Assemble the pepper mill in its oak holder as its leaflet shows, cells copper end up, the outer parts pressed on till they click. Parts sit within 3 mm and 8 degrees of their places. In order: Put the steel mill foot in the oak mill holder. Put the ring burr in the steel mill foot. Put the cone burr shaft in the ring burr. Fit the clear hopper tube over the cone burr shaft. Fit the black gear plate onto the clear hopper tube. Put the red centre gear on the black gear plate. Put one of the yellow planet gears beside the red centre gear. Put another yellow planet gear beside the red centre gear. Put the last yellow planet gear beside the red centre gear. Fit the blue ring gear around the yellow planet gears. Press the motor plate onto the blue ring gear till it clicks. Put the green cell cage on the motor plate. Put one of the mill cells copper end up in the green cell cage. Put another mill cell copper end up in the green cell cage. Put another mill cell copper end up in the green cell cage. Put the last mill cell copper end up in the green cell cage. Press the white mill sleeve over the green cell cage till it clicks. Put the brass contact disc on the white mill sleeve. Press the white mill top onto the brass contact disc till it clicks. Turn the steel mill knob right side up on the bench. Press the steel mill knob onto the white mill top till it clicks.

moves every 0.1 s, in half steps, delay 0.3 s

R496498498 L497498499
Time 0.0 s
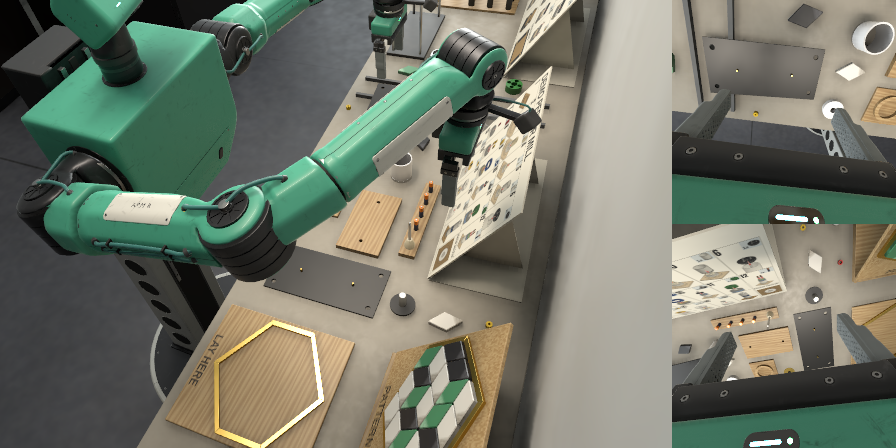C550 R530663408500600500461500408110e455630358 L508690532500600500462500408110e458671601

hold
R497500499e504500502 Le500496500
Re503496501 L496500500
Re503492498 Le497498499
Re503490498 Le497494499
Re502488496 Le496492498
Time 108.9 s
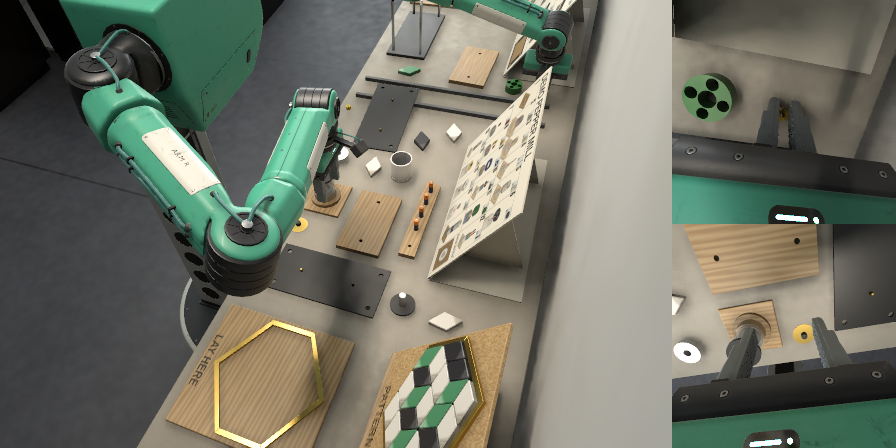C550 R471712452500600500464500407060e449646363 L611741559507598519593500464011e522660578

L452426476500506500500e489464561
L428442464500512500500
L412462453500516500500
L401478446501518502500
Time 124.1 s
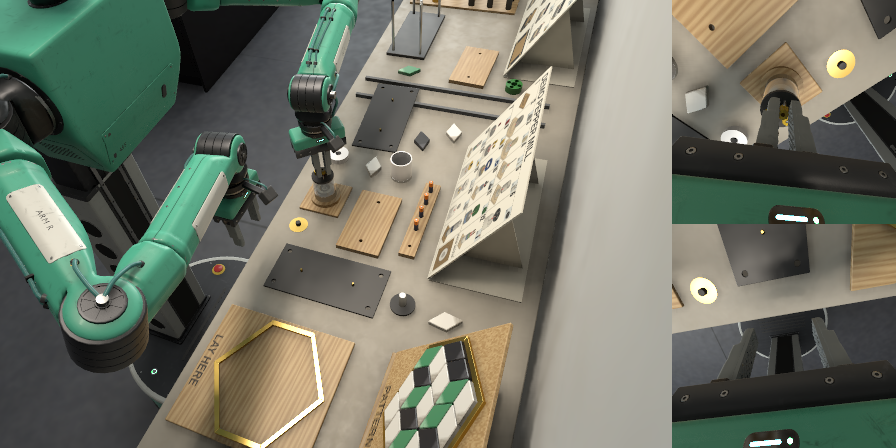C550 R430712426500600500464500407060e407646336 L467716469500600500406500467011e481653560

L496508500
L493514500
L494512499
hold
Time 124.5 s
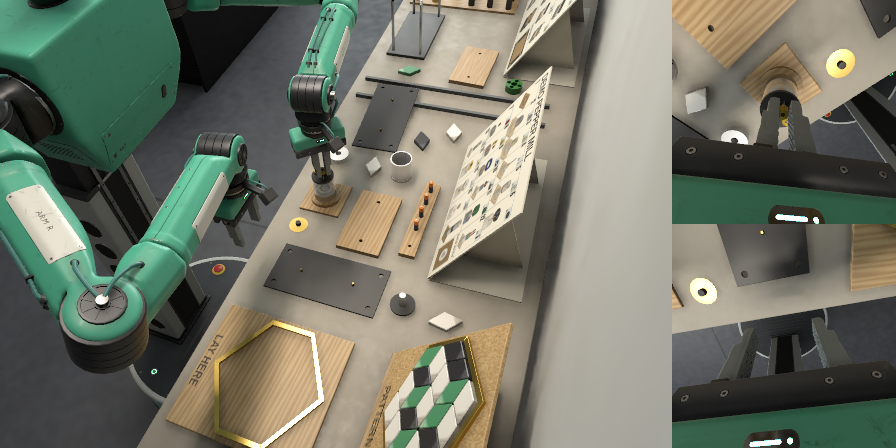C550 R430712426500600500464500407060e407646336 L467716469500600500405500468011e481653560

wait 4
L497500502
hold
hold
hold
L498500501
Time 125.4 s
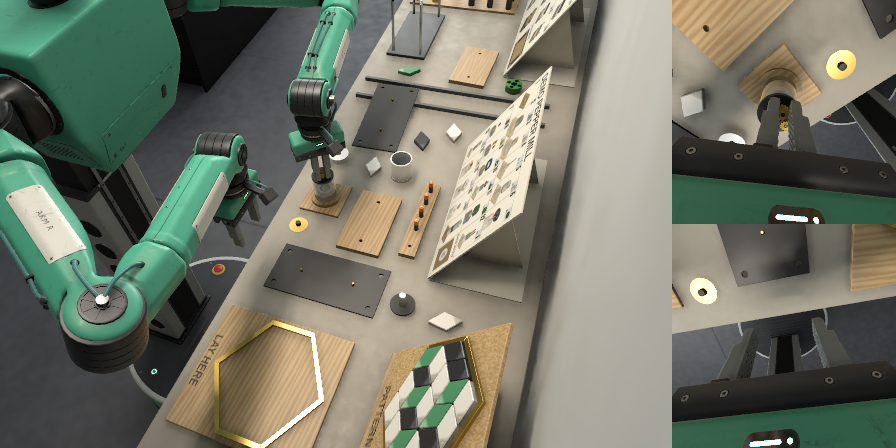C550 R430712426500600500464500407060e407646336 L466718468500600500405500468011e481655560

L500502500
hold
hold
hold
L498506501
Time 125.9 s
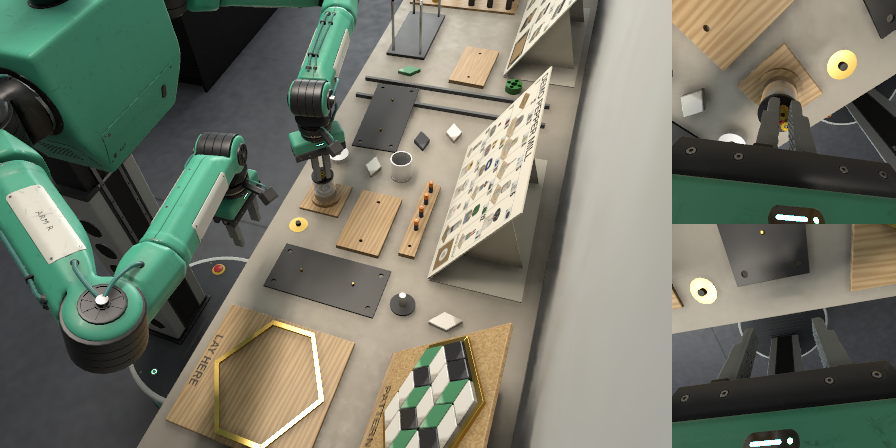C550 R430712426500600500464500407060e407646336 L467719468500600500405500468011e481655560

L498512501
L497510499
L497502499
hold
hold
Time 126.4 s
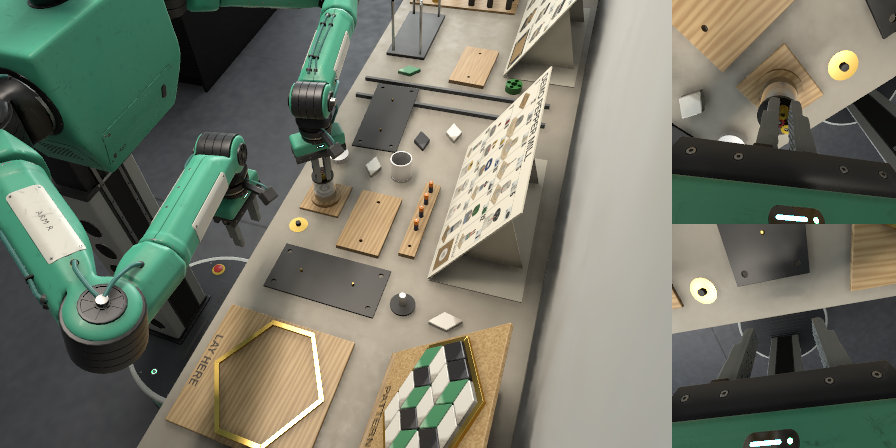C550 R430712426500600500464500407060e407646336 L467720469500600500405500468011e480655560

L498500501500500500515
L498500501500500500506
hold
hold
hold
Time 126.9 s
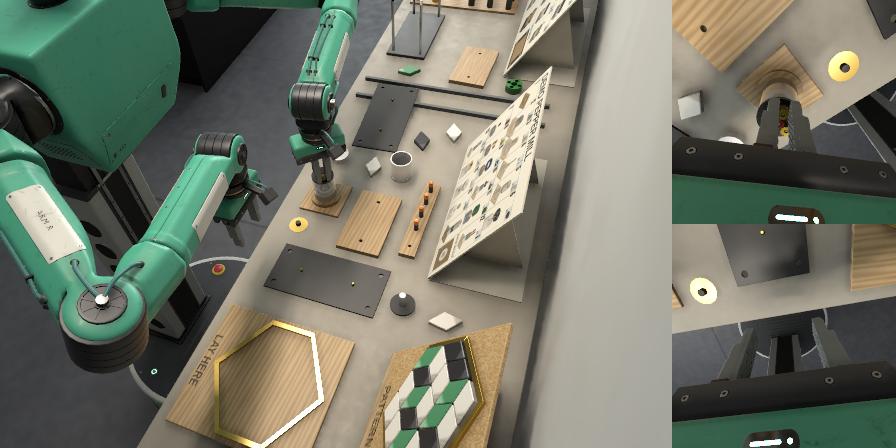C550 R430712426500600500464500407060e407646336 L467721468500600500405500468011e480656560

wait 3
R495502477500506500513 L504478507
R491506451500514500500 L513460518500498500540
R487508423500522500500 L534458535499490498540
R487508407500528500500 L554472553500484500540
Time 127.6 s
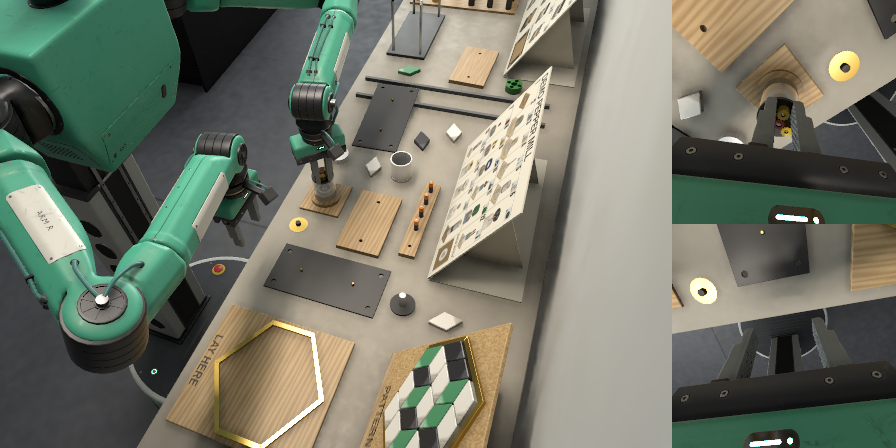C550 R430712426500600500464500407060e407646336 L467721469500600500405500468017e480656560

R488512397500530500500 L570484567500482500540e477470566
R487516392500532500500 L575490571500484500540
R488516390500532500500 L568492564502486499527
R488514390499532498500 L554492549500488500500
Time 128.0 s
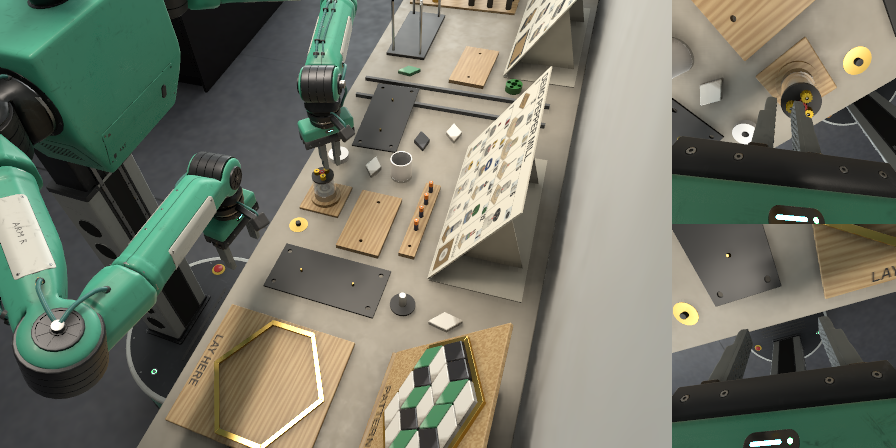C550 R428714411500600500451500413073e393645326 L474714475500600500407500462017e478651568

R487514388499532498500 L531496528
R485512389500532500500e406480478 L509498511
R486512391500532500500e415480485
R486514391498532501500e422482488
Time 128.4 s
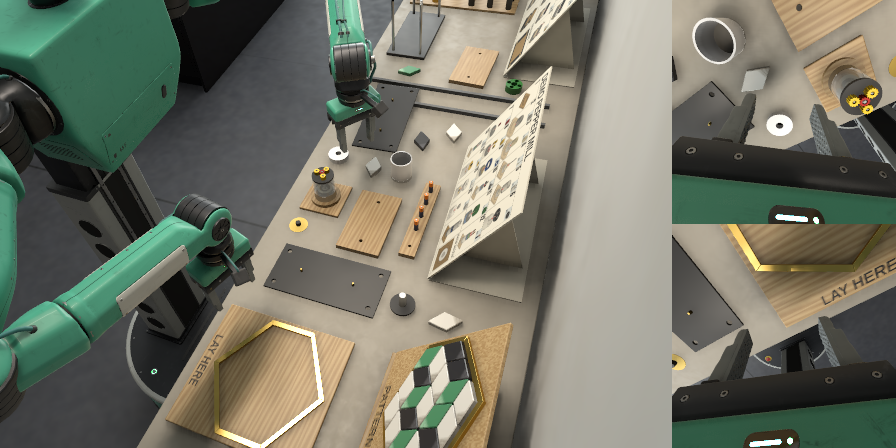C550 R426717389500600501432500426073e370643316 L488712488500600500412500453059e473646579

R485514392498532501500
R486510391500532500500
R487510392500534500500
R486512391499532498500
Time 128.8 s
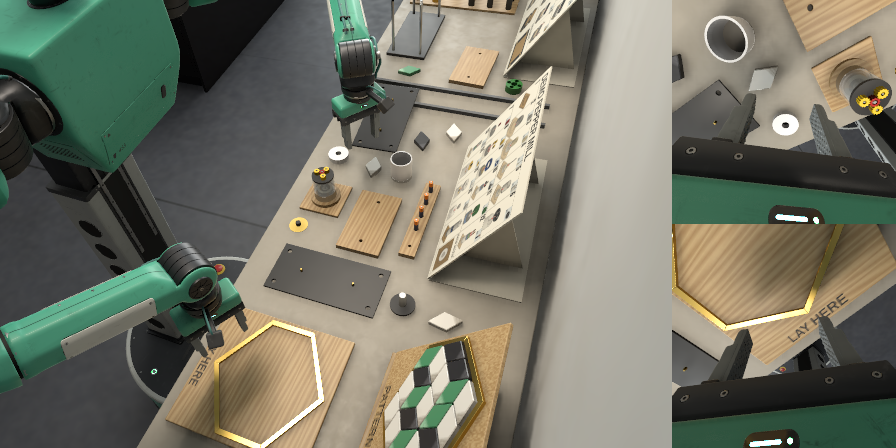C550 R423720366500600501417500444073e351639313 L489712489500600500412500452059e473646581

R486514391497532499500
R485514392498532501500
R486512394500532500500
R486512394499532498500
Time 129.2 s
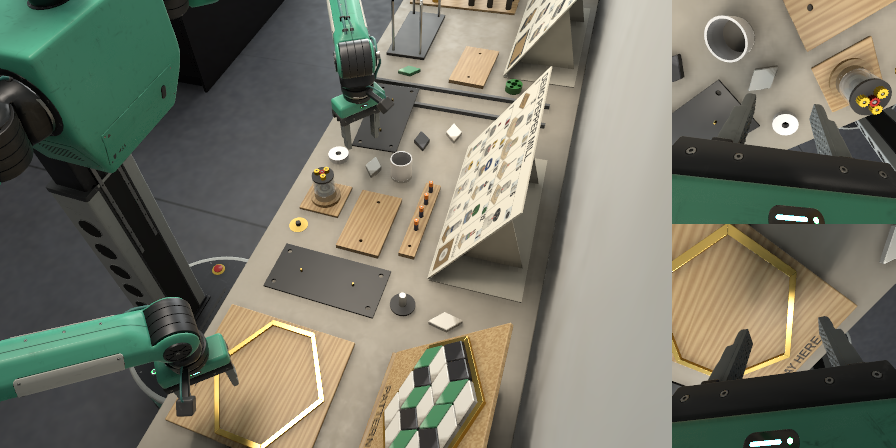C550 R421722346500600501407500463073e337637312 L489712489500600500412500452059e473646581

R488518401499532498500e496496500
R489526415498530501500
R493532443498518501500
R494534468
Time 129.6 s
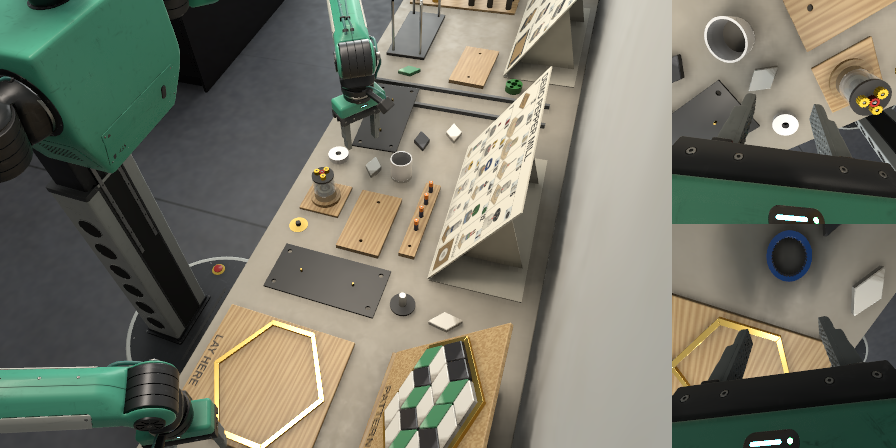C550 R418726320500600501401500488073e331636313 L489712489500600500412500452059e473646581

R497520488
R499504498
hold
hold
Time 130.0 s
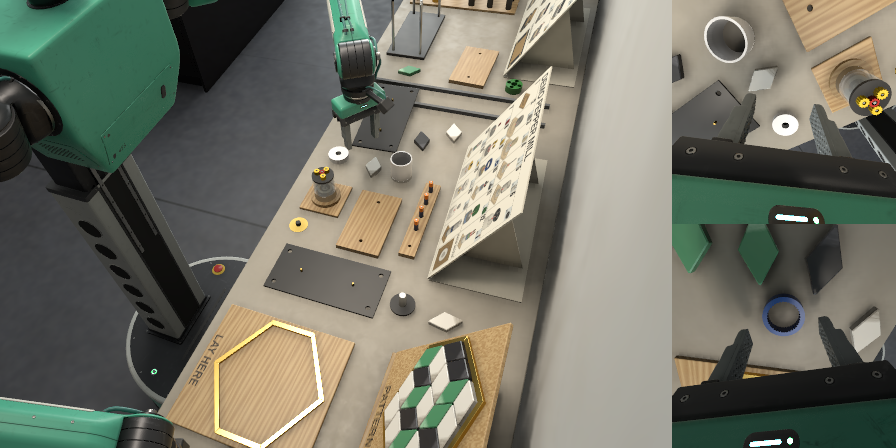C550 R416733306500600501400500502073e332637313 L489712489500600500412500452059e473646580

hold
hold
R500498504
hold
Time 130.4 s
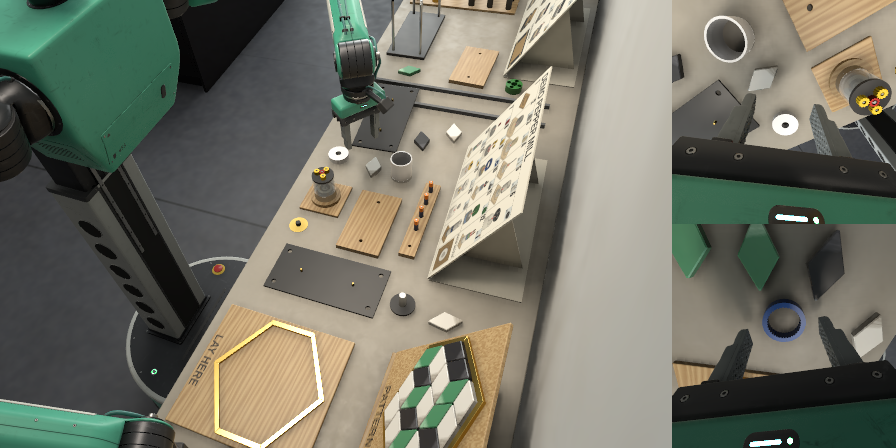C550 R416734306500600500400500501073e332637313 L489712489500600500412500452059e473646580

L499500503
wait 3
R498514504
R496530505
R495536503
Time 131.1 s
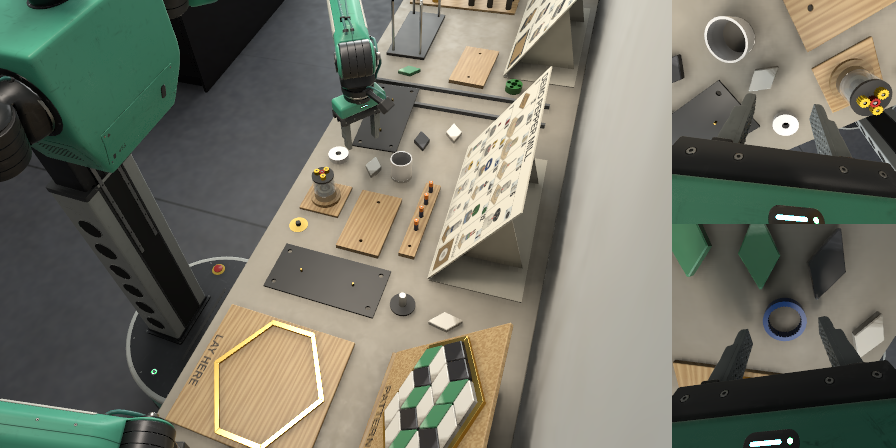C550 R416734306500600500400500501073e333637313 L489712489500600500412500452059e473646580

R496528500
R498514501
hold
hold
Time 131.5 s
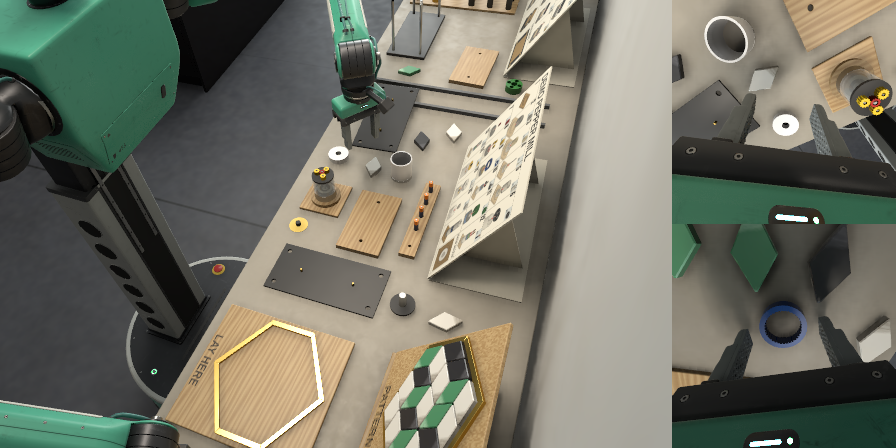C550 R416739307500600500400500501073e334639313 L489712489500600500412500452059e473646580

R498496501500500500460 L499498503
R498496501500500500460
R498498501499500498460
R499498503499500498490 L498498501
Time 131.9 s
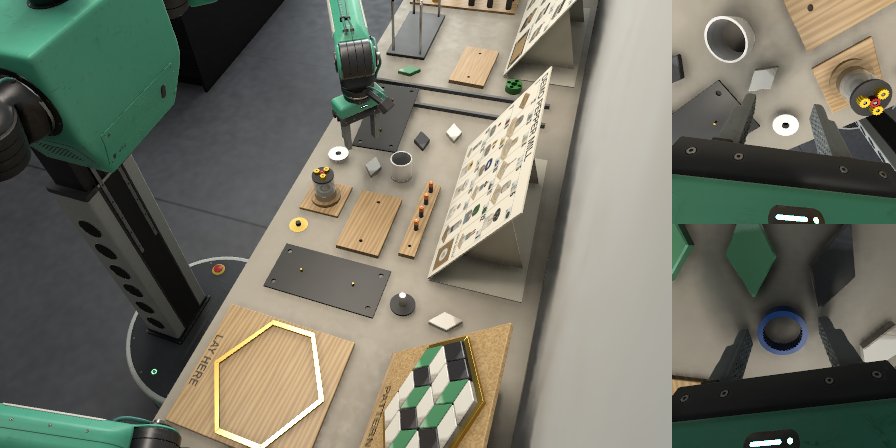C550 R416741307500600500400500501072e335639313 L489712489500600500412500452059e473646580

R498498501500500500490
R498498501500500500490
hold
R499498503
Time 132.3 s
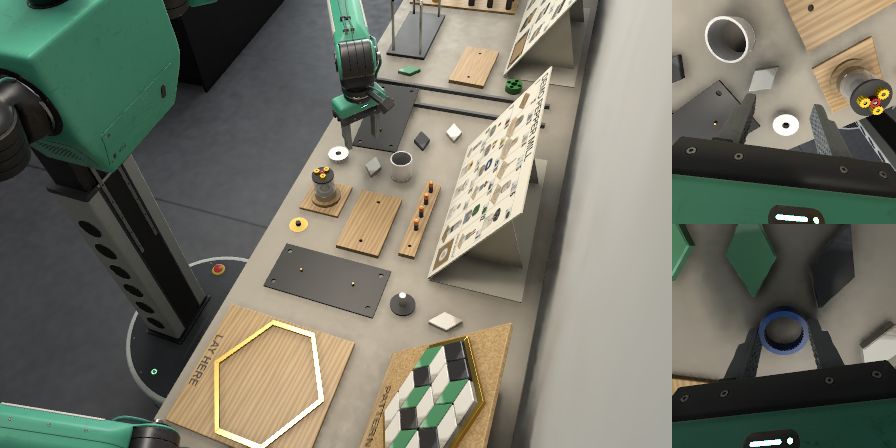C550 R416741306500600500400500501050e334639313 L489712489500600500412500452059e473646581

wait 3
R498474504
R499450510
R500430526
R501428551
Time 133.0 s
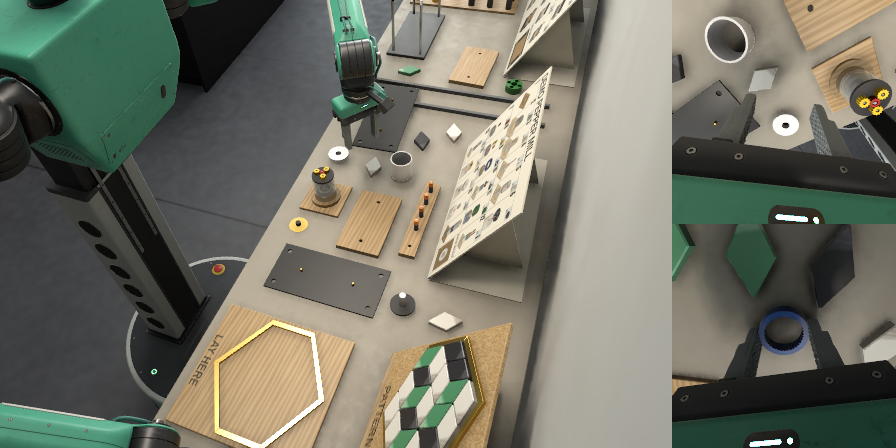C550 R416741306500600500400500501050e335639313 L489712489500600500412500452059e473646580

R502444579
R506468600
R508482611e524500497
R511486613e533502496
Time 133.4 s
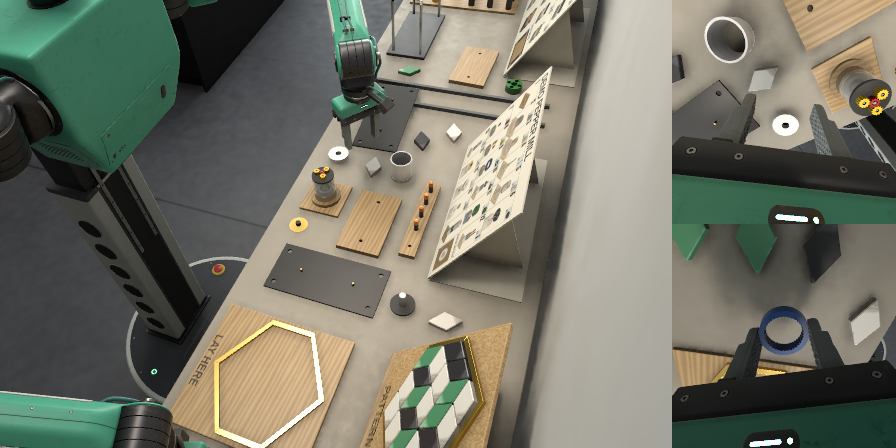C550 R416729312501600500400501501050e330636313 L489712489500600500412500452059e473646580

R510488611e540506496
R508492611
R506492612
R509488612
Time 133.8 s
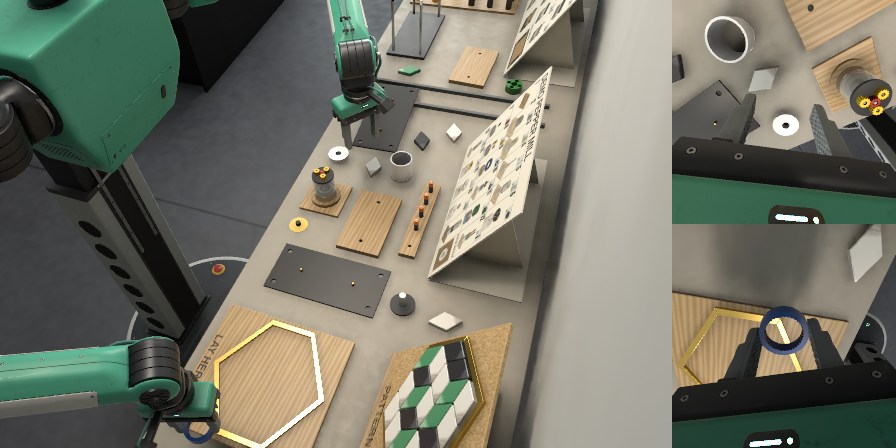C550 R418724333501600499400501501050e333636313 L489712489500600500412500452059e473646580

R511488616
R511488616e581520506
R509486617e589520511
R508486615e594520515
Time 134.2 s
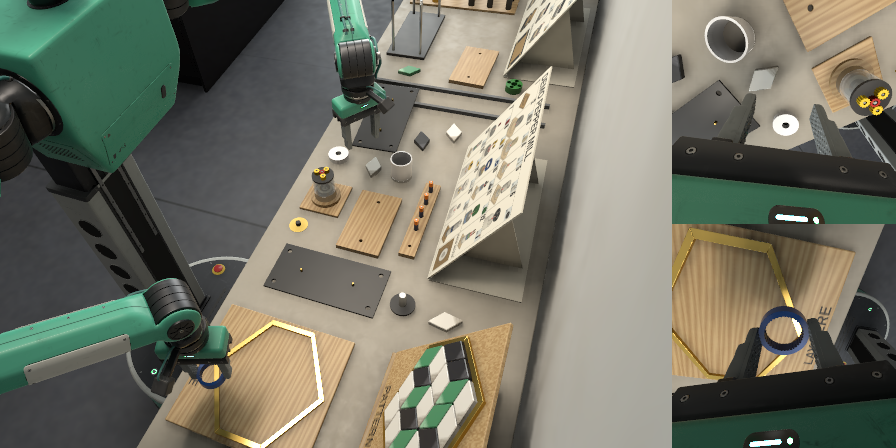C550 R420722356500600499400500502050e343639312 L489712489500600500412500452059e473646580

R507488613e598524521
R506488612e602524528
R508486611e608522537
R509486612
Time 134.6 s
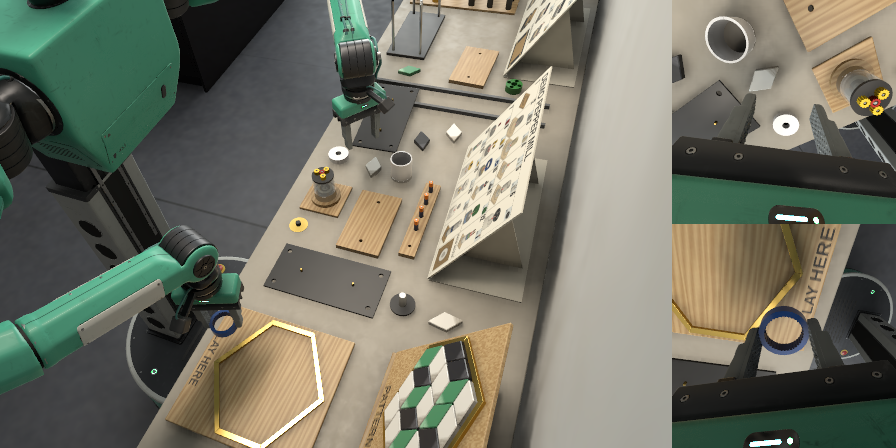C550 R422720380500600500400500502050e360643314 L489712489500600500412500452059e473646580

R509486612
R507488613
R507490613502502499500
R506492612
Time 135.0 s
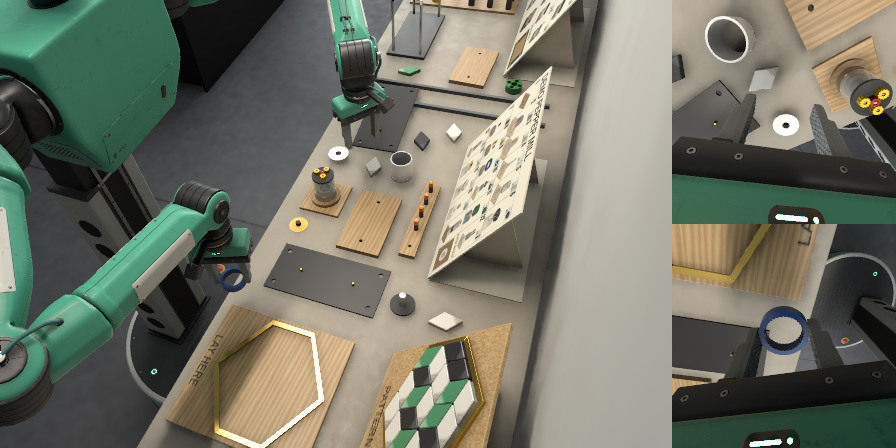C550 R425717403500600500400500502050e383648322 L489712489500600500412500452059e473646580

R506490612e597520588
R507486613
R509484610
R506484605
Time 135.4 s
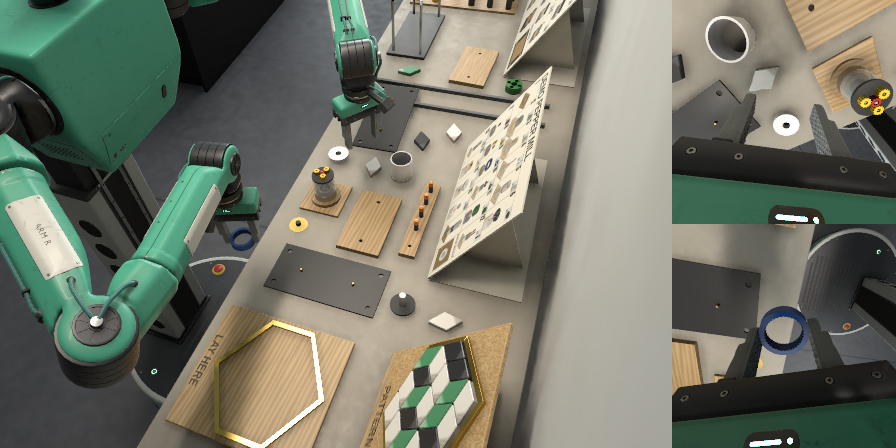C550 R427715426500600500400500503050e405654337 L490712489500600500412500452059e473646580

R505486591
R502488572
R499494540
hold
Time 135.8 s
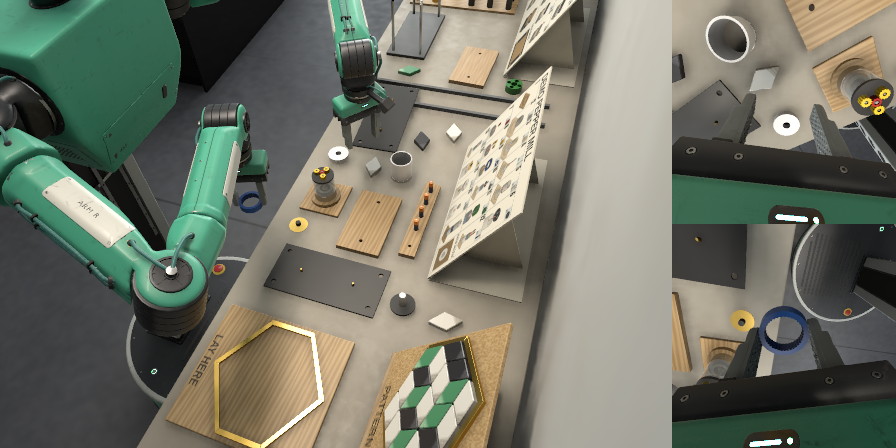C550 R429713447500600500400500502050e423657357 L490712490500600500412500452059e473646581

R497498499
hold
hold
B506506500
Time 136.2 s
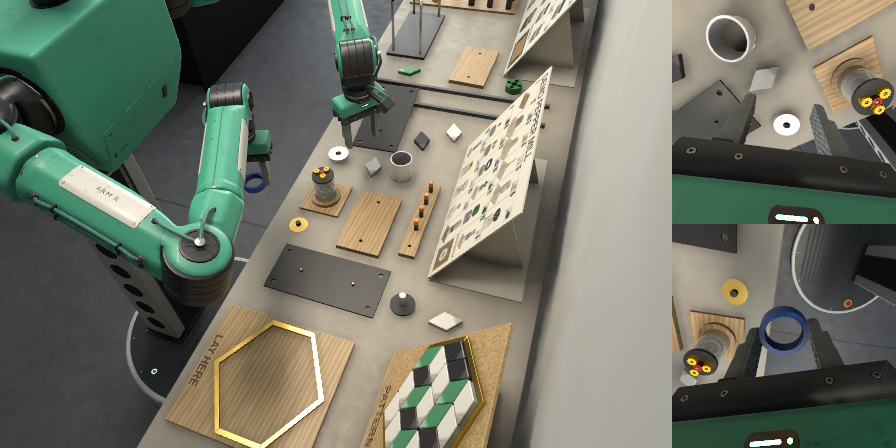C550 R429711460500600500400500502050e428658367 L490712490500600500412500452059e473646580

B517516501
B528526501
R509504504499500503500 L509506504500500500500 B537534501
R507502503 B542539501
